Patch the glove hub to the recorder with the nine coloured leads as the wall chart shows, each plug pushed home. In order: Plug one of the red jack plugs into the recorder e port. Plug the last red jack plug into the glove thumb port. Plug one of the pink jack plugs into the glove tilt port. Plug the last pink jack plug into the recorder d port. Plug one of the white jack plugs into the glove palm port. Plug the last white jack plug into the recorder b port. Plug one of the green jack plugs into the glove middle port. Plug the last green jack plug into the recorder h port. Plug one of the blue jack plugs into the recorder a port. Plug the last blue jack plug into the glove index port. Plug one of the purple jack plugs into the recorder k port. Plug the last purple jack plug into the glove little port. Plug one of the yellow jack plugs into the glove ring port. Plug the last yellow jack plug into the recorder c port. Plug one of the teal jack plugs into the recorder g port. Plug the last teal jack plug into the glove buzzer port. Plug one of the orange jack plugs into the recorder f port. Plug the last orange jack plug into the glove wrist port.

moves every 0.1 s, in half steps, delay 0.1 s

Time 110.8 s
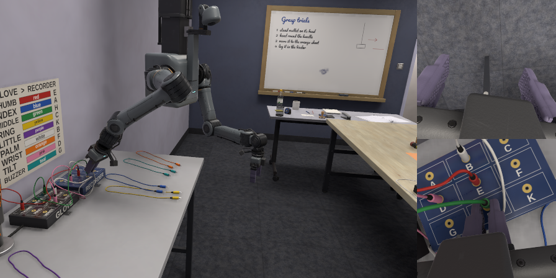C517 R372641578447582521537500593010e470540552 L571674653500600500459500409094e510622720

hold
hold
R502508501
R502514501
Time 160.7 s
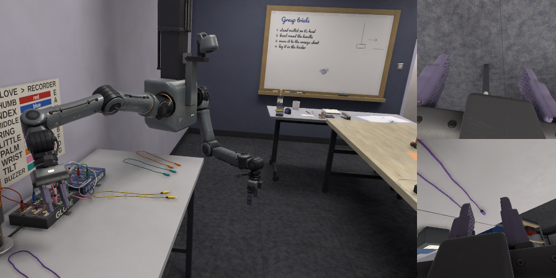C517 R391627465536585461573500568037e403556556 L569707652500600500459500409094e509655719

R533536406478526484500e502572488
R530538411477526486500e507566492
R524538415477526488500
R518540420476524490500
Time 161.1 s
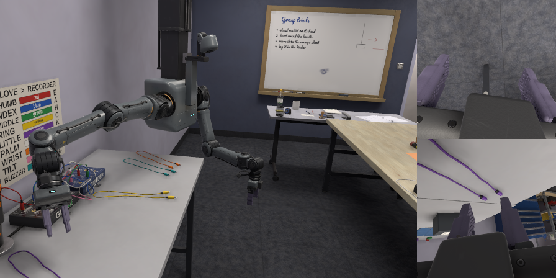C517 R399634445536573442585500553037e403571553 L569707652500600500459500409094e509655719

R516546432478524491500
R514550446478524491500
R510544463483518494500
R503536484492510499500
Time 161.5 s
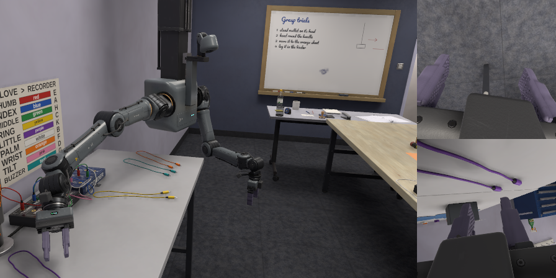C517 R403643431530559426593499537037e405579552 L569707652500600500459500409094e509655719

R501522496
hold
hold
hold
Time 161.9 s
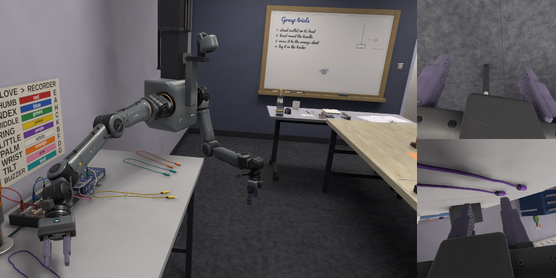C517 R403647430528558423594500535037e404581553 L569707652500600500459500409094e509655719

R500504500
R500510500
R500518500
R500526500498502499500
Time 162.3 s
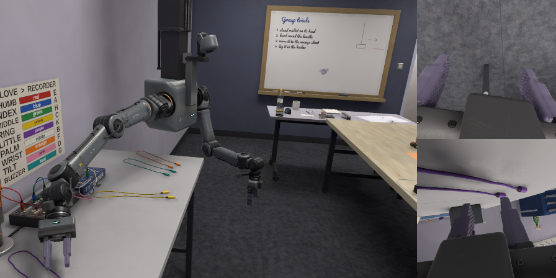C517 R403648430528558423594500535037e404582553 L569707652500600500459500409094e509655719

R500530500
R502524501
R502514501
R500506500
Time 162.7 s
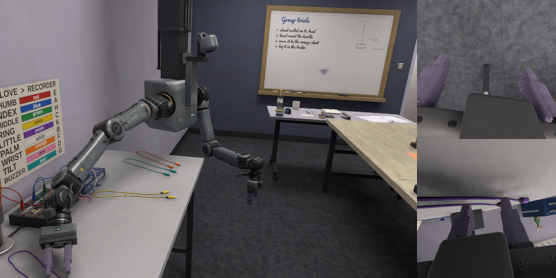C517 R403654430528557423594500534037e403587554 L569707652500600500459500409094e509655719

hold
hold
R500502500500500500463
hold
R500500500
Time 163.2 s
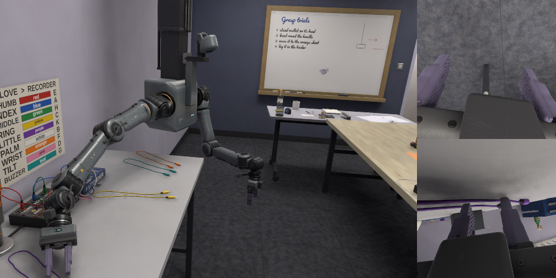C517 R403654430528557423594500534037e403588554 L569707652500600500459500409094e509655719

hold
hold
hold
hold
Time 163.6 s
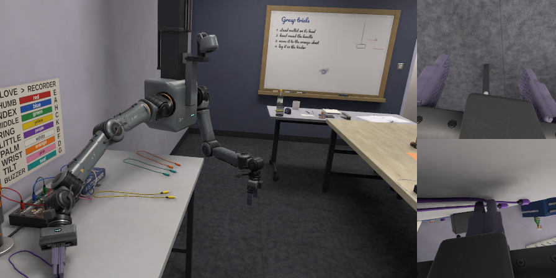C517 R403654430528557423594500534002e403588554 L569707652500600500459500409094e509655719

hold
hold
hold
R498488506502504501500
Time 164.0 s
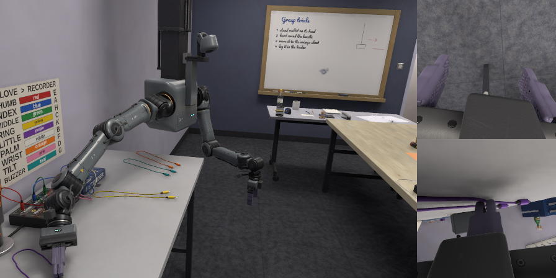C517 R403654430528557423594500534002e403588554 L569707652500600500459500409094e509655719

R503482518504506501500
R513486542508506503500
R513490568510510501500e565376482
R509490581510514501500
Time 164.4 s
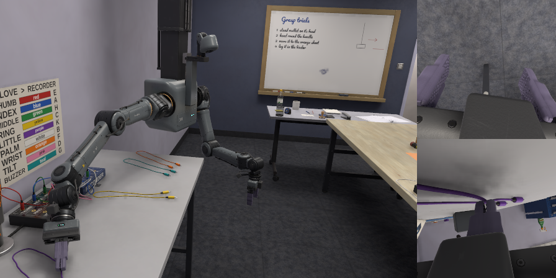C517 R404652435524559423595501531002e408574551 L569707652500600500459500409094e509655719

R508492585510514501500
R510496585512512502500
R512498584511512504500
R515500583509514503500
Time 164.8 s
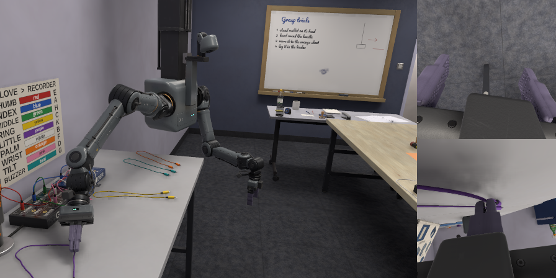C517 R406650453516565426598500521002e422551551 L569707652500600500459500409094e509655719

R515504583510514501500
R514506585513512500500e527450520
R513508582512512502500e523456520
R514512572510512501500
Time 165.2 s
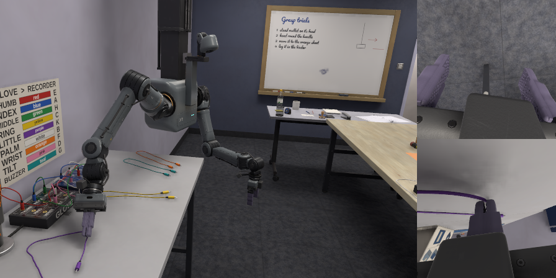C517 R408650472507571430599500510002e431539555 L570707652500600500459500409094e509655719

R512514559511512499500
R508514539509510499500
R503512522506506500530
R501508509
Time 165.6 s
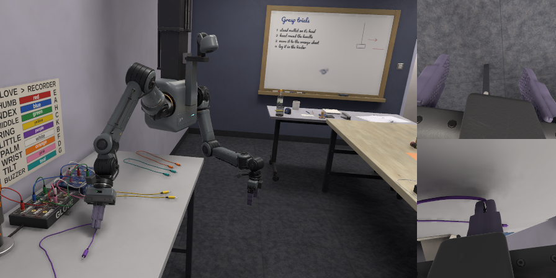C517 R410652484501575434600500502002e435533558 L569707652500600500459500409094e509655719

R501504503
hold
hold
hold
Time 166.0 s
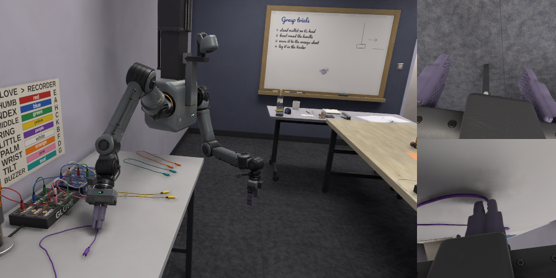C517 R411653486500576436600500500012e435533558 L569707652500600500459500409094e509655719

hold
hold
R500496500
R500478500
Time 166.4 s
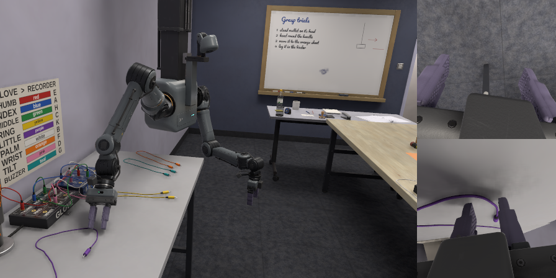C517 R411653486500577436600500500032e435533558 L569707652500600500459500409094e509655719

R500458500
R501450498
R501454498
R500472500
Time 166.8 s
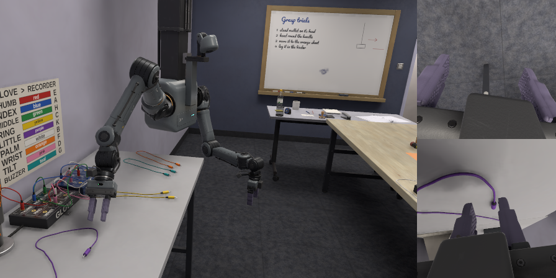C517 R411645486500576435600500500032e438528561 L569707652500600500459500409094e509655719

hold
hold
R498500499
R499498497e493496502
R501488490496502501500
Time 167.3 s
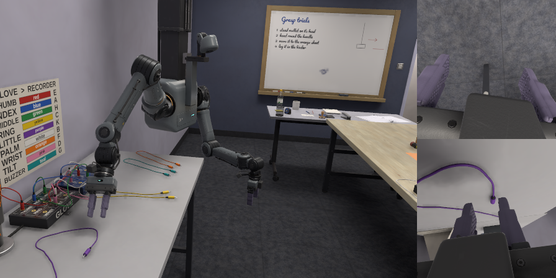C517 R411642486500577436600500500032e439526562 L569707652500600500459500409094e509655719

R501480477491504501500 L500500500
R504482451487506500500
R506488424483508501500
R506500411481510500500
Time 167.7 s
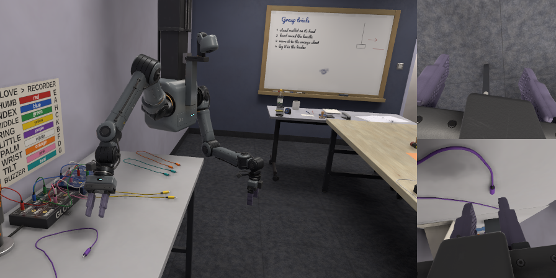C517 R411639480498573431600500497032e439526562 L569707652500600500459500409094e509655719

R504514411481510500500e483548469
R503528427480508502500e477552469
R503536448482508503500
R501532473489506503500
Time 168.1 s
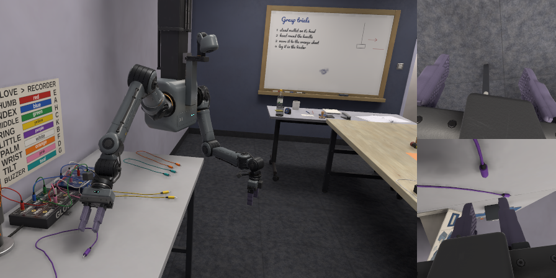C517 R412642461493562422600500491032e436536556 L569707652500600500459500409094e509655719

R499522489494502500500
R499512497
hold
hold
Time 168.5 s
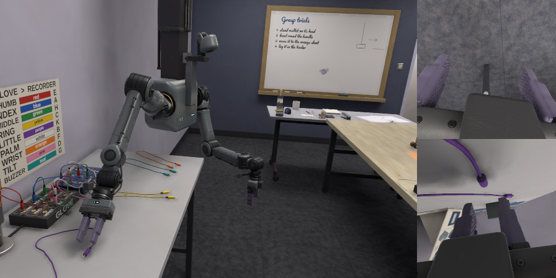C517 R412647457491557419599500488032e434542553 L569707652500600500459500409094e509654719

hold
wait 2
R500508500500500500494
R502518501
R502528501499502502500
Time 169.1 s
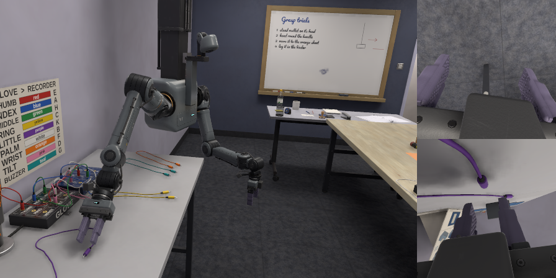C517 R412648457491557419599500488032e434543553 L569707652500600500459500409094e509654719

R500530500
R500524500
R500514500
hold
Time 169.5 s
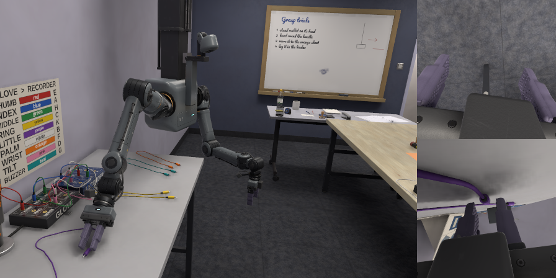C517 R412653457489557419599500487026e433547551 L569707652500600500459500409094e509654719

R500502500
R502500501500500500474
hold
hold
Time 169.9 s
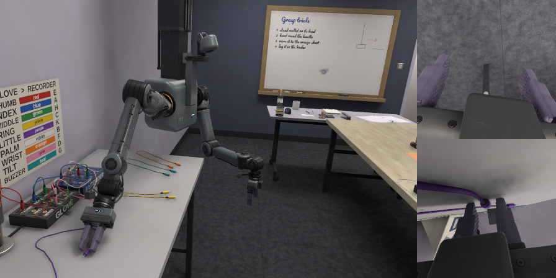C517 R412654458489557419599500487026e433548551 L569707652500600500459500409094e509654719

hold
hold
hold
hold
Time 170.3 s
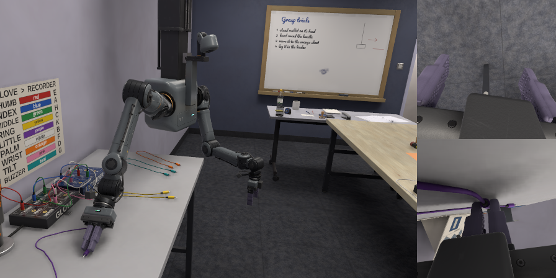C517 R412654458489557419599500487010e433548551 L569707652500600500459500409094e509654719

hold
R499486502503500499500
R499468510507496498500
R494448530518492497500e517442525
R487434551526488498500e518424535
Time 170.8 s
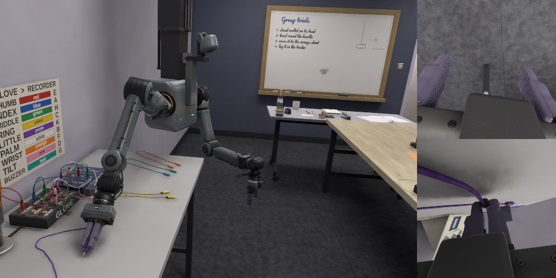C517 R412651459491559420599500489010e434544552 L569707652500600500459500409094e509654719

R483432570532484498500e518422542
R480440584534482499500e513430544
R477448594534484501500e523446539
R473452599534484501500e534458532
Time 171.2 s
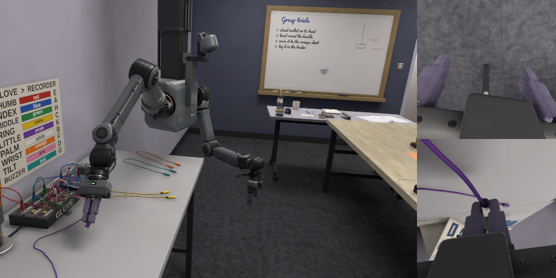C517 R409637473499575434600500499010e438528561 L569707652500600500459500409094e509655719

R475456601534482501500
R474462603533482503500
R471466606534484505500
R470470608534484505500
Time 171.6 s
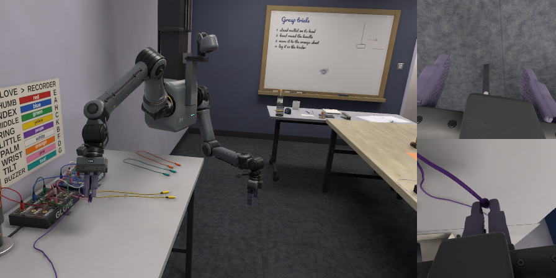C517 R403627495505589454599500512010e443519568 L569707652500600500459500409094e509655719

R470472608534484505500
R470474608534482507500e513484519
R470478610534482507500
R469482612533484509500
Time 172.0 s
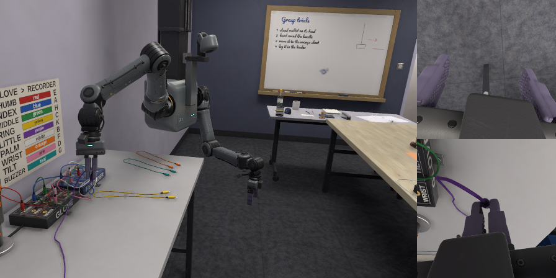C517 R398621516505597475597501523010e447514573 L569707652500600500459500409094e509655719

R467484613532484511500
R467488613534484511500
R467492613534484511500
R465496613532484513500e540528486
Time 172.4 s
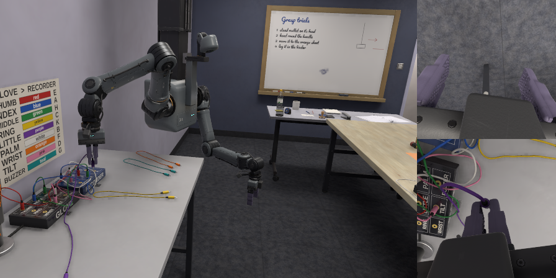C517 R390616544499600502593500536010e454515574 L569707652500600500459500409094e509655719

R463502612531484515500e543538478
R465510613530482516500e544550470
R463520610530482516500
R465532606530484516500
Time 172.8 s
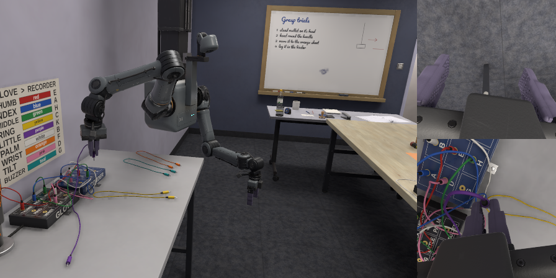C517 R382617568487597523588500548010e463523570 L569707652500600500459500409094e509655719

R468548595530484518500
R471560581527484520500
R479566558522488516500
R487564534515490511500
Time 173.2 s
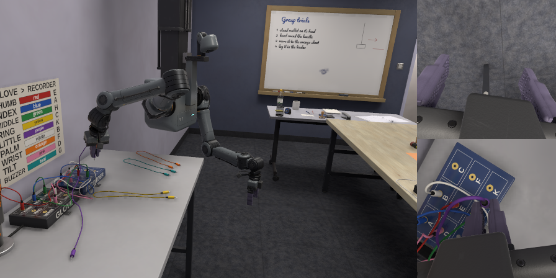C517 R375627589471587540581500559010e468540561 L569707652500600500459500409094e509654719

R493550515
R499530504501498503500
R500514500
hold
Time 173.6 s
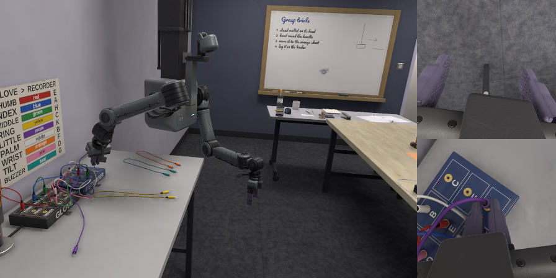C517 R373638594465582545578500562010e468548557 L569707652500600500459500409094e509654719

hold
hold
R501504498
R501510498
R500510500
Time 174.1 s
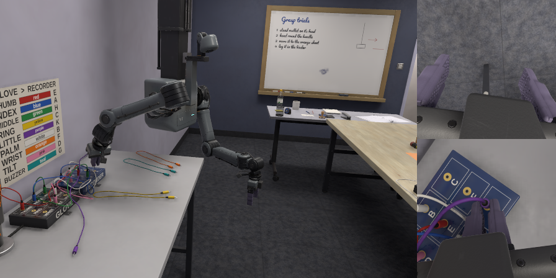C517 R373638594464582545578500562010e467548557 L569707652500600500459500409094e509654719

R500510500
R500510500
R498510499
R498506499
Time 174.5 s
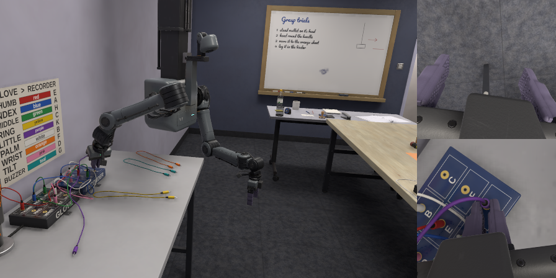C517 R374641594465582545578500562010e467549556 L569707652500600500459500409094e509654719

hold
hold
hold
R502508501
R502512501
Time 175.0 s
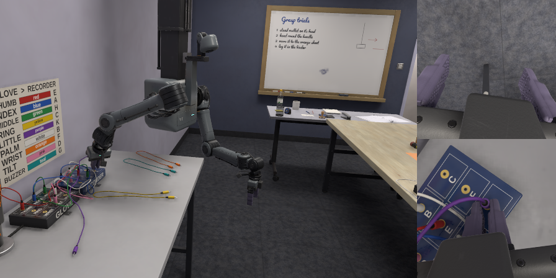C517 R373642593464582545578500562010e466550556 L569707652500600500459500409094e509654719

R504514499499500497500
R506514500
R509516499499500496500
R511518497498500493500
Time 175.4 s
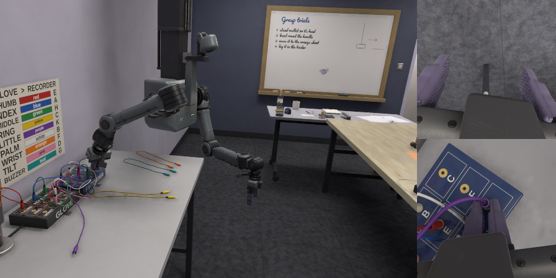C517 R373643593464582545578500562010e466550555 L569707652500600500459500409094e509654719

hold
R508514501
hold
hold
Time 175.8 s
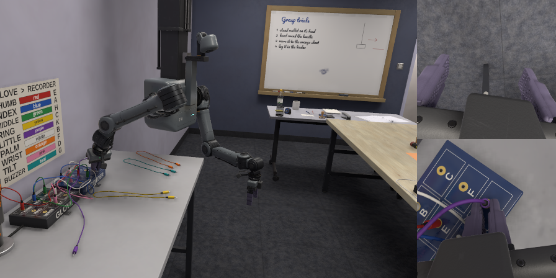C517 R374644593465582545578500562010e465550555 L569707652500600500459500409094e509654719

R511512499
R511512499497500495500
R511514499
hold
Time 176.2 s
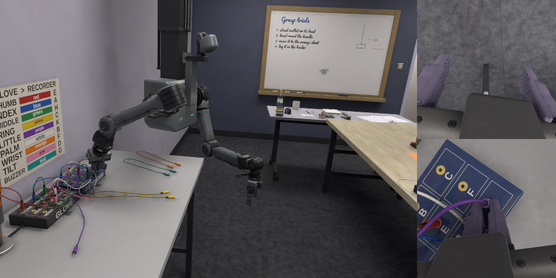C517 R374644593465582545578500562010e466551555 L569707652500600500459500409094e509654719

hold
R509510499
R508508501499500496512
R508508501499500497500
hold
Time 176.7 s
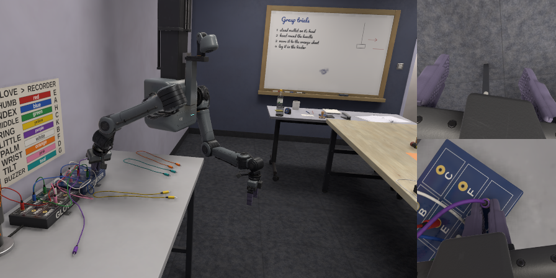C517 R374644593465582545578499562010e465551555 L569707652500600500459500409094e509654719

hold
hold
hold
R497496497
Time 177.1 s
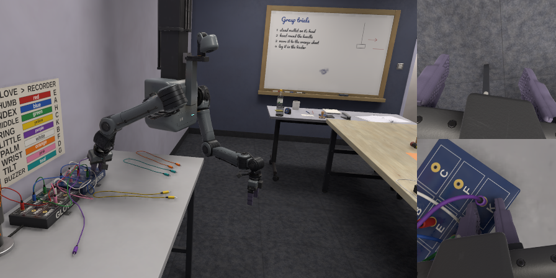C517 R375645593466583544578499562022e465551555 L570707652500600500459500409094e509654719

R497482495
R500462494501500503500e516480514
R505438485
R510420470498502499500
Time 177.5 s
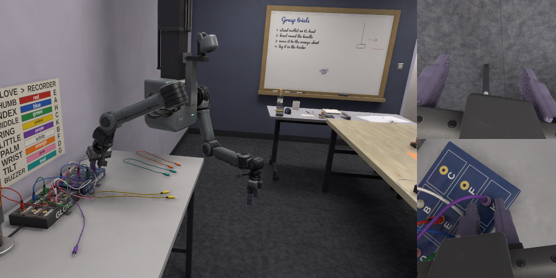C517 R375639592465582545578500562022e467548556 L569707652500600500459500409094e509654719

R516418453492504493500
R521424435484506486503
R525438420477510482500
R525452407473510480504e463418536
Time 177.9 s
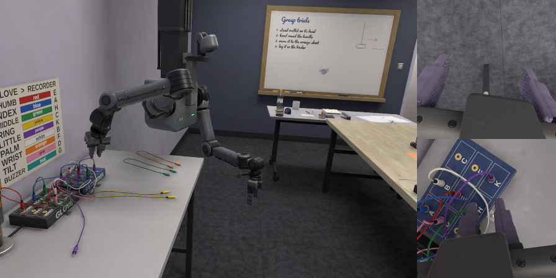C517 R378624582470587539580500560022e472537564 L570707652500600500459500409094e509654719

R525466401471510480500e450422536
R527478395469512479506
R525490392468512481500
R526496391468512481500
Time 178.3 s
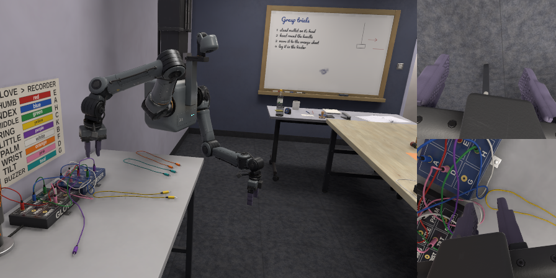C517 R384615560487597521585500553028e462521571 L569707652500600500459500409094e509655719

R527504389466510480500
R525510388466510482503
R525516388466512482500
R523520387466512482500
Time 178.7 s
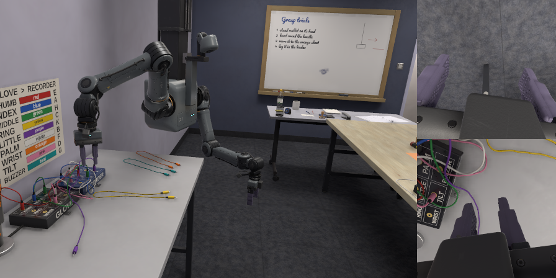C517 R390616533503600494589500545031e449514574 L569707652500600500459500409094e509655719

R522524389465510484500e459516478
R522528389465510486500e476534465
R521530391465512486500e481540462
R521532393463512485500
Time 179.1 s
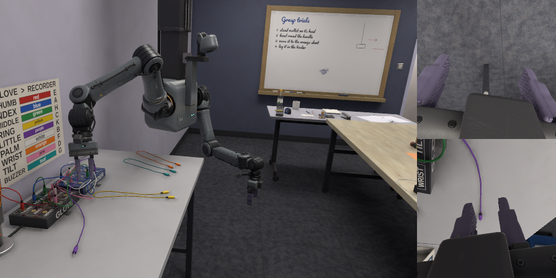C517 R395621509513594469593500538031e440517569 L569707652500600500459500409094e509655719

R518536394462510487500
R518540396463510490500e473544468
R517542398463512490500e481554462
R518546401463512490500e474556464
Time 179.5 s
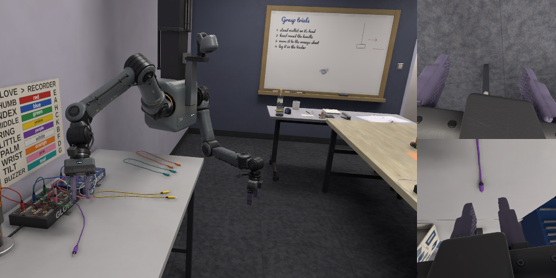C517 R398628489517583447595500531031e433526563 L569707652500600500459500409094e509655719

R515550406463512490500
R512554413463512492500
R509552427463512492500
R508548446466510493500e477568475
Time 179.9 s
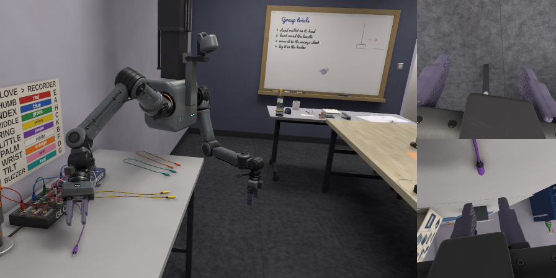C517 R402639466517562423598500522031e426538555 L569707652500600500459500409094e509655719

R504540470478506497500e489552482
R500528487489504501500
R499514496496502501500
hold
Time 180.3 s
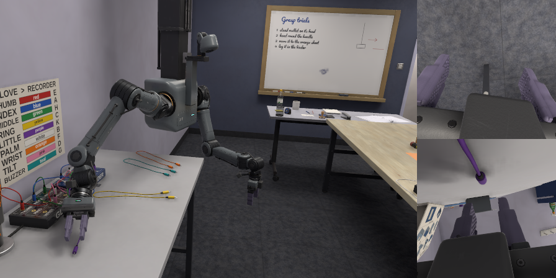C517 R403646459516550415598500518031e422549552 L570707652500600500459500409094e509654719

hold
hold
R500510500500500500494
R500520500
R500528500500502500500
